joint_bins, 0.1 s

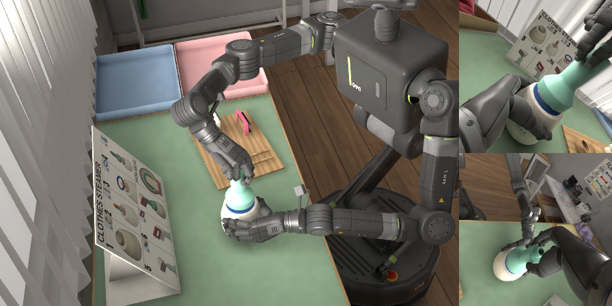R joints 105 2 -84 37 126 -91 -76, 576 28 197, -1 0 -100, -42 91 0, 35, tips 16 22 125, 24 72 126, 6 72 126, -10 41 62, -22 39 56. L joints 32 26 -31 98 55 -27 60, 581 34 61, 17 -95 -25, -99 -17 -1, 96, tips 15 19 120, 21 -98 127, 4 -100 126, -12 -102 122, -28 -97 106. Torso joints 194. Base. Camera 1043 880 1192, -34 -64 -68, -83 54 -9

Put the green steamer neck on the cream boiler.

128 128 128 128 128 128 128 52 128 128 128 128 128 128 128 128 128 128 128 128 128 128 128 128 128 128 128 128 128 128 235 128 128 128 128 128 128 128 128 128 128 128 128 128 128 128 128 128 128 128
